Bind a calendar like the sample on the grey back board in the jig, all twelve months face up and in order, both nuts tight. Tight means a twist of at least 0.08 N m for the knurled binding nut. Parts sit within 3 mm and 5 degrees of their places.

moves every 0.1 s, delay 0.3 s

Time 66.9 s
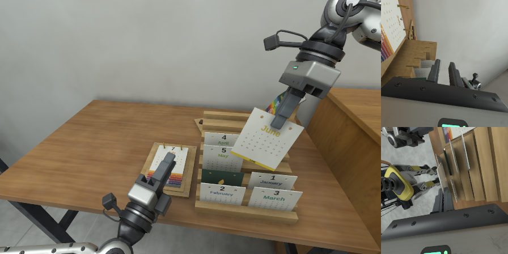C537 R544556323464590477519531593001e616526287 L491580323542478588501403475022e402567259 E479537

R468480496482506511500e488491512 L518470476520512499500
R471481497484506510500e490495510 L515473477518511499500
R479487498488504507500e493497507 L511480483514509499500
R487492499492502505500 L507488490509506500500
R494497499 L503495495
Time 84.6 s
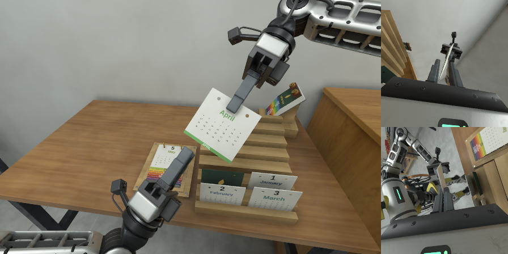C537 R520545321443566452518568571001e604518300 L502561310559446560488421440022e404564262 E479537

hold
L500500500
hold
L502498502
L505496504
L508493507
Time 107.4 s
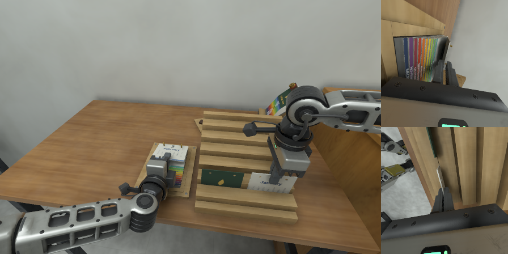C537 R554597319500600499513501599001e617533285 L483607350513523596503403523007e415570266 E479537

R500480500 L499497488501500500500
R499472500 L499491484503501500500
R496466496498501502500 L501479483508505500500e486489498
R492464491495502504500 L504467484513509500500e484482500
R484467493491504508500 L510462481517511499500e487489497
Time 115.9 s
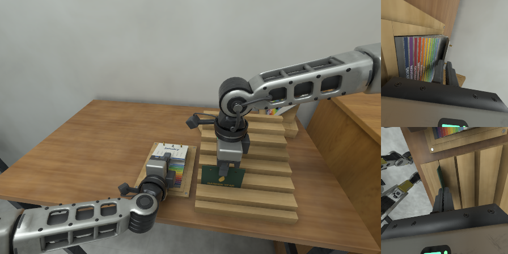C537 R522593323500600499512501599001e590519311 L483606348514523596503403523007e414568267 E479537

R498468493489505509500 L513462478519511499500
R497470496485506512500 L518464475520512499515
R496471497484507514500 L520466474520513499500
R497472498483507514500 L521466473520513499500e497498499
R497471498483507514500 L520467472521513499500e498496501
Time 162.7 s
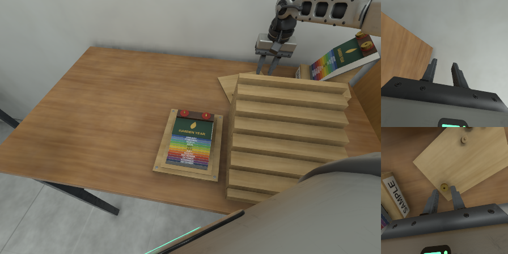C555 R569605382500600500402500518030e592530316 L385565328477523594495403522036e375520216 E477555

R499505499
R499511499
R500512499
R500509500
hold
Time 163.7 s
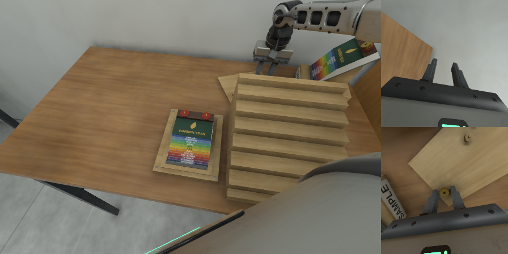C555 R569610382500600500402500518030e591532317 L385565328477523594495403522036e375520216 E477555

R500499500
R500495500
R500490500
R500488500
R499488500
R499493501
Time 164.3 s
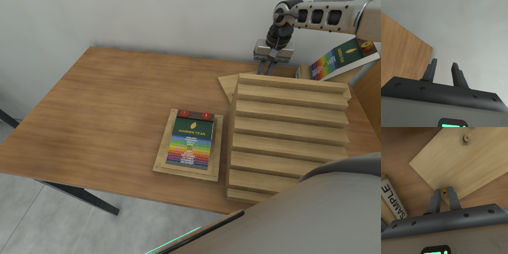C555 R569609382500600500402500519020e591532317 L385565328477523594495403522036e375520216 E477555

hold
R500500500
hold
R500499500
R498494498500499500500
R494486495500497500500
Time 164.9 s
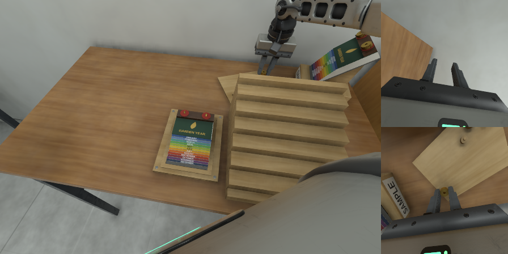C555 R568605382500600500402500519020e592530316 L385565328477523594495403522036e375520216 E477555

R485476489500493500500
R475470482500489500500
R464476475500484500500
R456486469499480500500
R452494466499478500500e496492502
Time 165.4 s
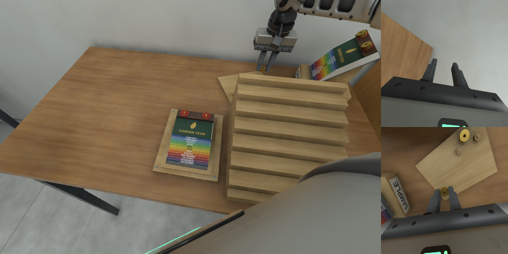C555 R563597378500600500401500511020e594528315 L385565328477523594495403522036e375520216 E477555

R450498464499478501500
R449500464500478501500
R449500464500478500500
R450501464499478500500
R450501465499479500500
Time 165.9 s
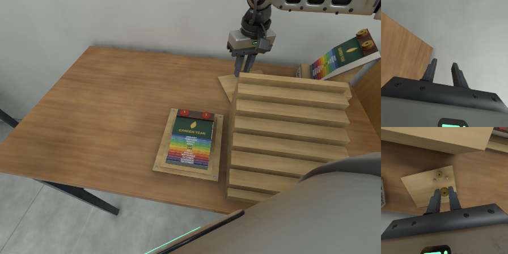C555 R539590360500600500404500472020e594523315 L385564328476523594495403522036e375519216 E477555

R450500465500480501500
R452501466500481501500e467496514
R459503470499485500500
R467505475499490500500
R478506484500495501500
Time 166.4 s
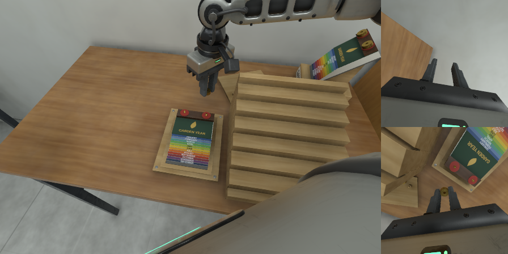C555 R511591341500600501423500436019e581523322 L385564328476523594495403522036e375519216 E477555

R487505492
R494506497
R499507500
R501505501
hold
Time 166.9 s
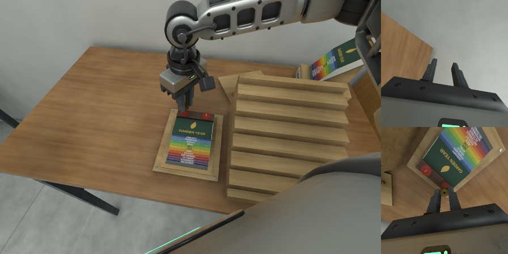C555 R497594331500600500432500427019e568523327 L385565328476523594495403522036e375520216 E477555

hold
R500500500
R499501500
R499503500
R499505500
R500506500
R500506500
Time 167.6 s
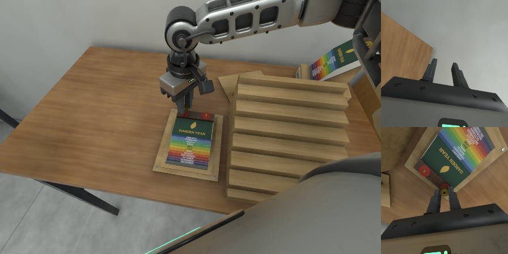C555 R497596331500600500432500427019e567524327 L385565328477523594495403522036e375520216 E477555

R500505499
R500503499
R500500500
hold
hold
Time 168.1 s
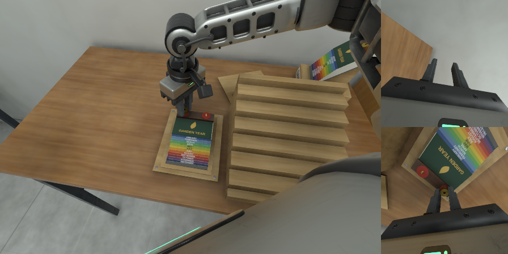C555 R497599331500600500432500427019e567526327 L385565328477523594495403522036e375520216 E477555

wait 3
R500500499500504500500
R500500499500523500500
R500500499499543500500
R500500500499552500500
R500500500500554500500
R500501500500554500500e500499500
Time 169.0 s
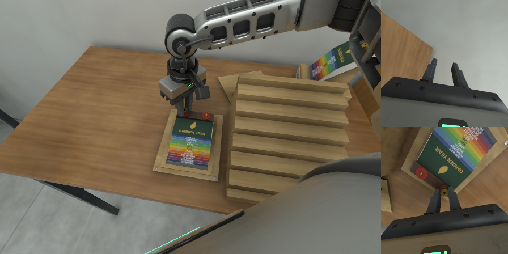C555 R497599331500600500421500438019e567526327 L385565328477523594495403522036e375520216 E477555

R500501500500554500500
R500500500500554500500
R500500500500554500500
R501501500500554500500
R501501500500554500500e499500500
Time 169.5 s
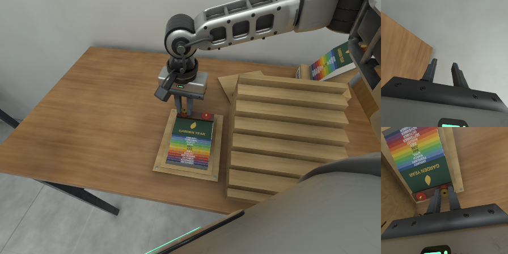C555 R497599331500600500406500534019e567527327 L385565328477523594495403522036e375520216 E477555

R501501500500554500500
R500501500500554500500
R500501500500554500500
R500501500500554500500e500500501
R500501500500554500500
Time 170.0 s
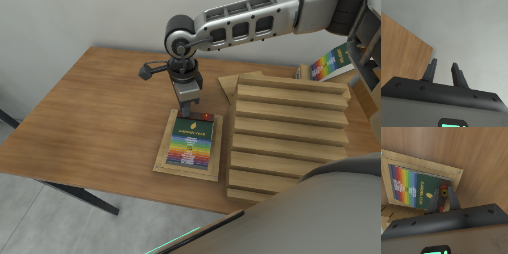C555 R497599331500600500481500598019e567528327 L385565328477523594495403522036e375520216 E477555

R501501499500554500500
R501500499500554500500
R500500499500554500500e499500501
R500500499500554500500
R500500499499554500500
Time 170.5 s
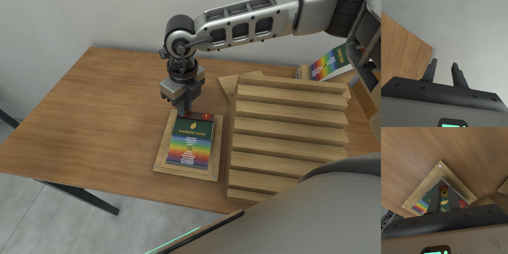C555 R497599331500600500575500567019e567528327 L385565328477523594495403522036e375520216 E477555

R500500499499554500500
R500500500500551500500e500500500
R500500500500532500500
hold
hold
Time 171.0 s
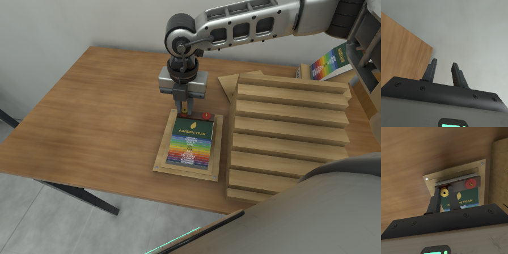C555 R497599331500600500595500470019e567529327 L385565328477523594495403522036e375520216 E477555

hold
R499500500500500500514
R499500500500500500509
hold
hold
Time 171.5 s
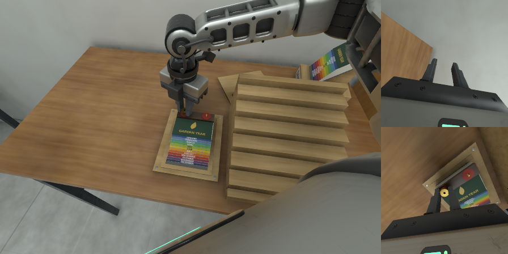C555 R497599331500600500583500445019e567529327 L385565328477523594495403522036e375520216 E477555

R500501500500488500500
R500501500500466500500
R500501500500451500500
R501500500500447500500e499496501
R501500500500446500500
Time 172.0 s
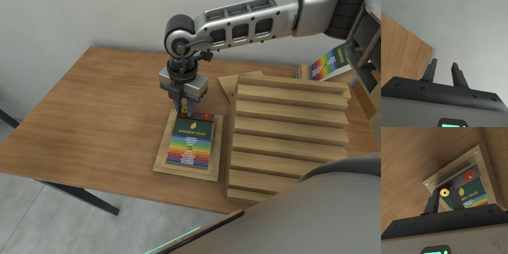C555 R497599331500600500590500457028e567529327 L385565328477523594495403522036e375520216 E477555

R500500500500445500500
R500500500500446500500
R500500500500446500500
R500500500500446500500e500498501
R500500500500446500500
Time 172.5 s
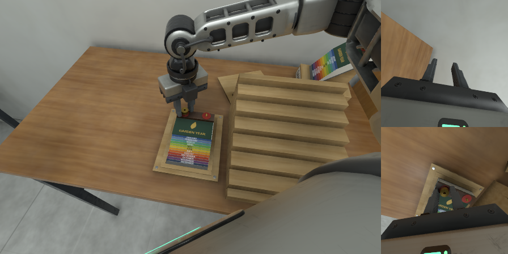C555 R497599331500600500584500555028e567528327 L385565328477523594495403522036e375520216 E477555

R500500500500446500500
R500500500500446500500
R500499500500446500500e499496500
R500499500500446500500
R500500500500446500500
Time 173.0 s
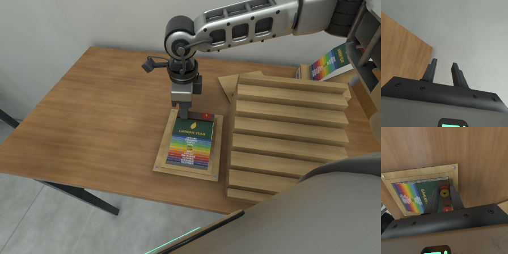C555 R497600331500600500496500600028e567528327 L385565328476523594495403522036e375520216 E477555

R500501500500446500500
R500500500500446500500
R500500500499446500500
R500500500499446500500e499497500
R500500500500446500500
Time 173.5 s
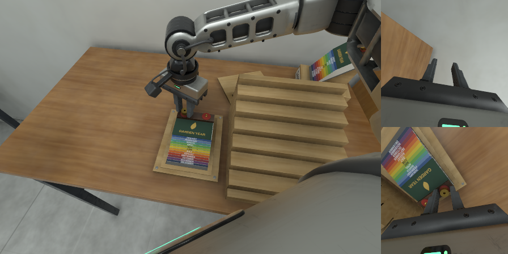C555 R497600331500600501412500547028e567528327 L385565328477523594495403522036e375520216 E477555

R500500500501446500500
R500500500500446500500
R500500500500458500500
R500500500500480500500
hold
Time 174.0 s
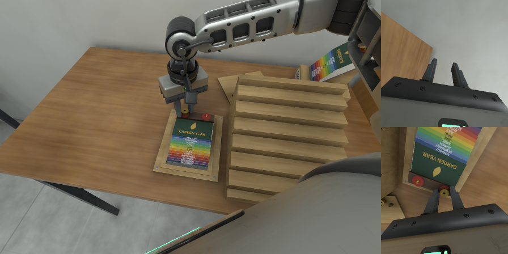C555 R497600331500600500414500449028e567527327 L385565328477523594495403522036e375520216 E477555

hold
R500500500500500500482
hold
hold
hold
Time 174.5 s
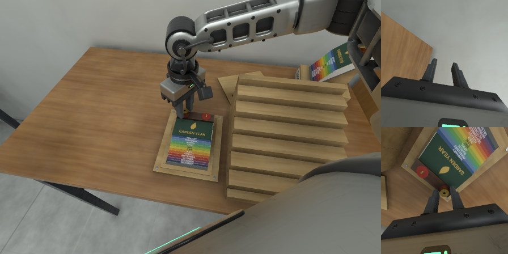C555 R497600331500600500432500427028e567527327 L385565328477523594495403522036e375520216 E477555

R500500500500513500500
R500500500500535500500e498497500
R500500500500549500500
R500500500500553500500
R500500500500554500500
R500500500500554500500
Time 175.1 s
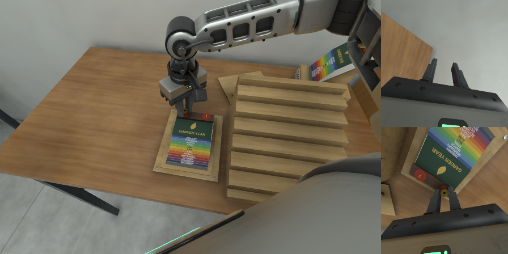C555 R497600331500600500416500446019e567527327 L385565328477523594495403522036e375520216 E477555

R500500500500554500500
R500500500500554500500e498497500
R500500500500554500500
R500500500500554500500
R500500500500554500500
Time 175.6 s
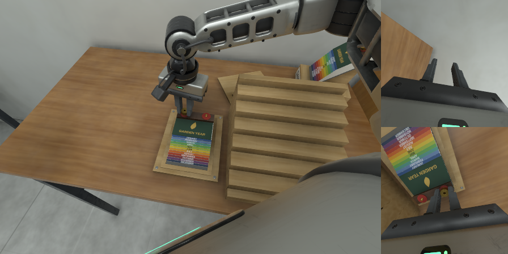C555 R497600331500600500410500544019e567528327 L385565328477523594495403522036e375520216 E477555

R500500500500554500500
R500500500500555500500
R500500500500555500500e500500501
R500500500500554500500
R500500500500554500500
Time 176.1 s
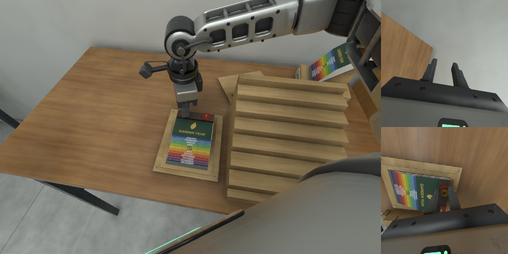C555 R497600331500600500491500600019e567528327 L385565328477523594495403522036e375520216 E477555

R500500500500554500500
R500500500500554500500e500499501
R500500500500554500500
R500500499500554500500
R500500499500554500500
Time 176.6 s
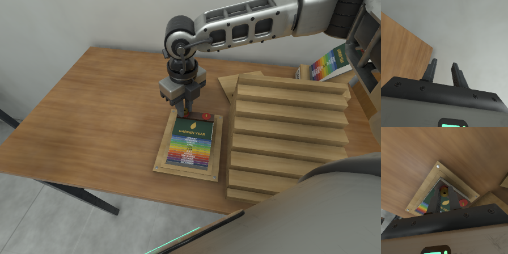C555 R497600331500600500581500558019e567529327 L385565328477523594495403522036e375520216 E477555

R500500499500554500500
R500500499500542500500e501499500
R500500500500520500500
hold
hold
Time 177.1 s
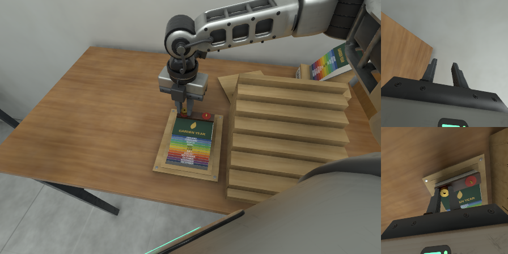C555 R497599331500600500592500460019e567529327 L385565328477523594495403522036e375520216 E477555

R500500499500500500514
R500500499500500500509
R500500500500496500500
R500500501500477500500
R500500501500457500500
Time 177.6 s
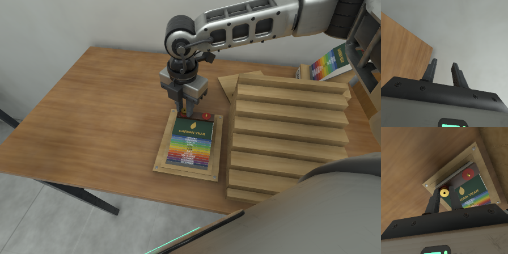C555 R497600331500600500583500444033e567529327 L385565328476523594495403522036e375520216 E477555

R500500500500448500500
R500500500500446500500e498497501
R500500500500445500500
R500500500500446500500
R500499500500446500500
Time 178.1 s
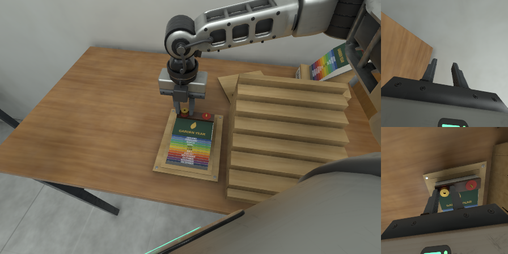C555 R497600331500600500600500495028e567529327 L385565328477523594495403522036e375520216 E477555

R500500500500446500500
R500500500500446500500e500497499
R500500500500446500500
R500500500500446500500
R500500500500446500500
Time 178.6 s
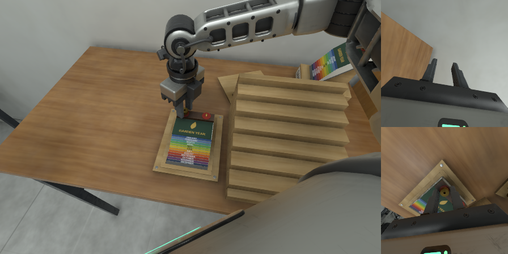C555 R497599331500600500555500584028e567528327 L385565328477523594495403522036e375520216 E477555

R500500500500446500500e499497500
R500500500500446500500
R500500500500446500500
R500500500500446500500
R500500500500446500500
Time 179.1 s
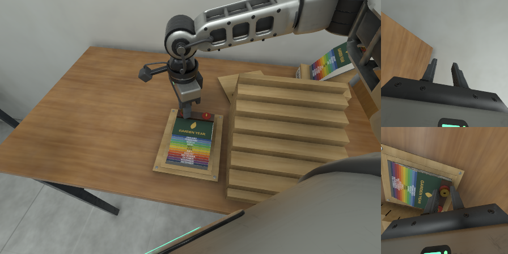C555 R497599331500600500456500590028e567527327 L385565328477523594495403522036e375520216 E477555

R500500500500446500500e498497500
R500500500500446500500
R500500500500446500500
R500500500500446500500
R500500500500450500500
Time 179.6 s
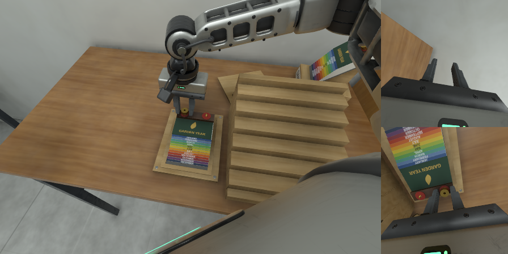C555 R497600331500600500400500508028e567527327 L385565328476523594495403522036e375520216 E477555

R500500500500469499500
R500500500500489499500
R500500500500498500500
R500500500500500500481
hold
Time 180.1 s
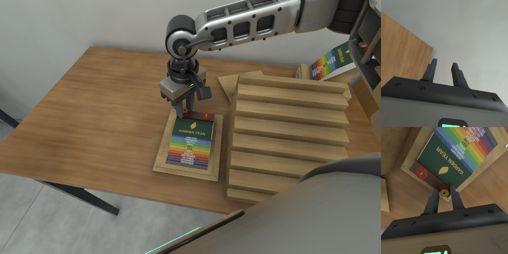C555 R497599331500600500430500428028e567527327 L385565328477523594495403522036e375520216 E477555

hold
hold
R500500500500504500500
R500500500500523500500e500497500
R500500500500544500500
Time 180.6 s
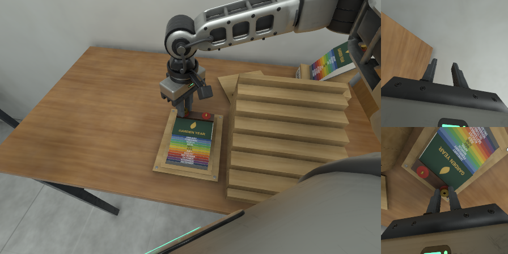C555 R497599331500600500432500427020e567527327 L385565328477523594495403522036e375520216 E477555

R500500500500552500500
R500500500500554500500
R500500500500554500500
R500500500500554500500e499499500
R500500500500554500500
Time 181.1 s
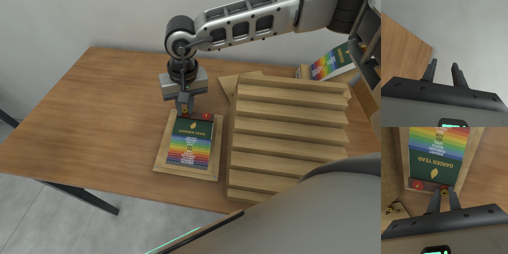C555 R497600331500600500401500483020e567527327 L385565328476523594495403522036e375520216 E477555

R500500500500554500500
R500500500500554500500
R500500500500554500500
R501500500500554500500e500499500
R501500500500554500500
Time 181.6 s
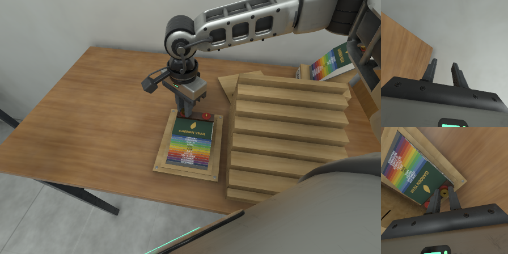C555 R497600331500600500435500576020e567527327 L385565328477523594495403522036e375520216 E477555

R500500500500554500500
R500500500500555500500
R500500500500555500500e499500501
R500500500500554500500
R500500499500554500500
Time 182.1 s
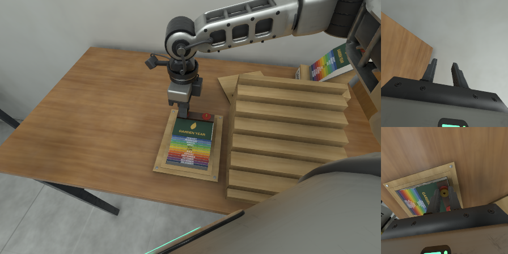C555 R497600331500600500532500595020e567528327 L385565328477523594495403522036e375520216 E477555

R500500499500554500500
R500500499500554500500e498499501
R500500499500554500500
R500500499500554500500
R500499499499550500500
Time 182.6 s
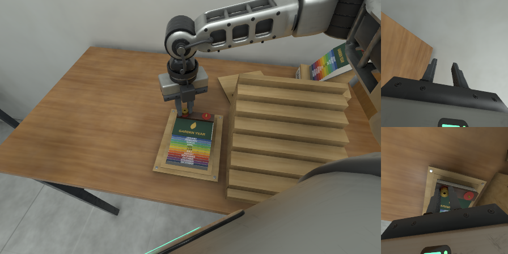C555 R497600331500600500598500520020e567529327 L385565328477523594495403522036e375520216 E477555

R500499499499531500500
R500500499500511500500
hold
hold
R500499499500499500514
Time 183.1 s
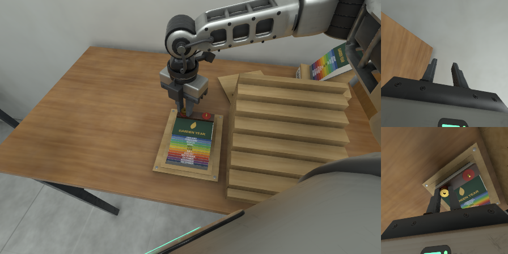C555 R497600331500600500583500445020e567529327 L385565328477523594495403522036e375520216 E477555

R500499499500499500508
hold
hold
R500500501500496500500
R500500501500477500500
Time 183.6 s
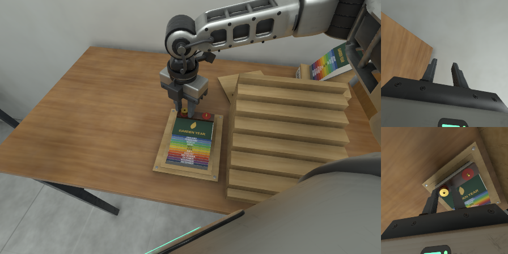C555 R497599331500600500583500444027e567529327 L385565328477523594495403522036e375520216 E477555

R500500500500457500500e497496501
R500500500500448500500
R500500500500446500500
R500500500500446500500
R500500500500446500500
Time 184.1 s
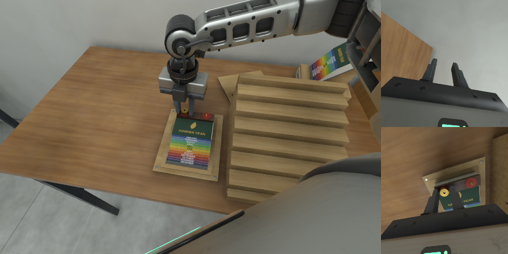C555 R497599331500600500599500486028e567528327 L385565328477523594495403522036e375520216 E477555

R500500500500446500500
R500500500500446500500e499496499
R500500500500446500500
R500500500500446500500
R500500500500446500500
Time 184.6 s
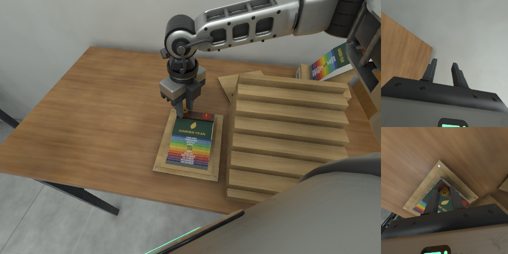C555 R497599331500600500563500578028e567528327 L385565328477523594495403522036e375520216 E477555

R500500500500446500500
R500500500500446500500
R500500500500446500500e498496500
R500500500500446500500
R500500500500446500500
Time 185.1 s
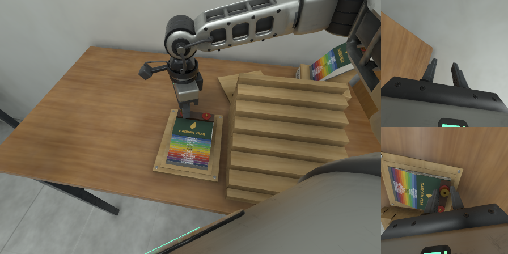C555 R497599331500600500465500594028e567528327 L385565328477523594495403522036e375520216 E477555

R500500500500446500500
R500500501500446500500
R500500500500446500500
R500500500500446500500e499497500
R500500500500446500500
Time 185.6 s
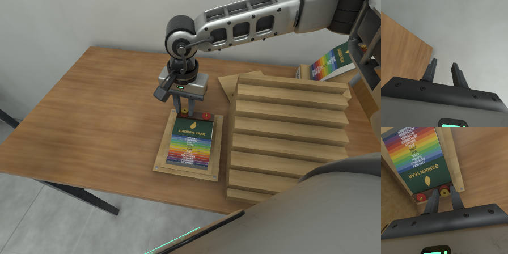C555 R497599331500600500402500518028e567527327 L385565328477523594495403522036e375520216 E477555

R500500500500450500500
R500500500500469500500
R500500500500489500500
hold
R500500500500500499482
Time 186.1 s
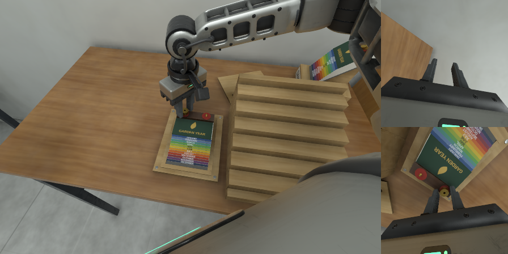C555 R497600331499600500429500430028e567527327 L385565328477523594495403522036e375520216 E477555

hold
hold
hold
R500500500500504501500
R500500500500523500500
